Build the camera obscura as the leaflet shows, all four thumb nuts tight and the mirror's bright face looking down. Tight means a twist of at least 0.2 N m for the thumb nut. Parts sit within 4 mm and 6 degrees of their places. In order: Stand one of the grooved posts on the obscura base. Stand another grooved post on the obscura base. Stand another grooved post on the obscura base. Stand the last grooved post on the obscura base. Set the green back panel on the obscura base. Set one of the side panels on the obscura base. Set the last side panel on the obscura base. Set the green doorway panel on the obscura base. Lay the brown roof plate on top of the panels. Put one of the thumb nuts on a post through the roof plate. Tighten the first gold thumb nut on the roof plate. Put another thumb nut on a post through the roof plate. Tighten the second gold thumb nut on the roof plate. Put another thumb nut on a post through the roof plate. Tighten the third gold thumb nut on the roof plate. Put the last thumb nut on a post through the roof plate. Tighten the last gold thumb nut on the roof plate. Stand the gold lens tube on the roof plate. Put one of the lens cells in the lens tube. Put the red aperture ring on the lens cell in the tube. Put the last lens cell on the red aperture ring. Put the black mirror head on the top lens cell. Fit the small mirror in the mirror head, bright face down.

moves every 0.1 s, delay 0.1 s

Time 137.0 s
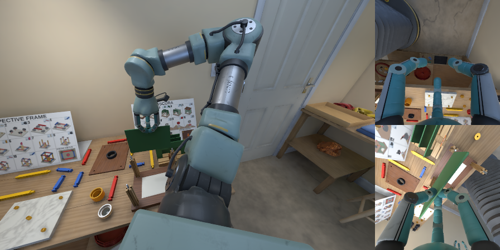C535 R461581354489599504527507404001t500490647i506505646m494505646e537507351 L381613207500600500436500423049t500533647i528484646m472484647e403565141 E420535

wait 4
R502500498
R502502498500500499500
R502507498
R501512498
R499515498
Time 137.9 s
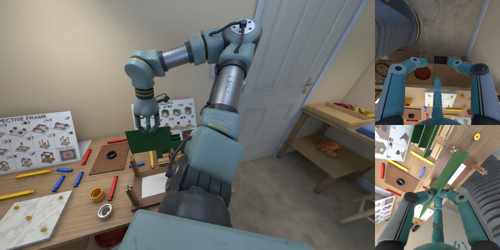C535 R461582354490599504527507404001t500490647i506505646m494505646e537508352 L381613207500600500436500423049t500533647i528484646m472484647e403565141 E420535

R498515498
R498512499
R499509499
R501505497
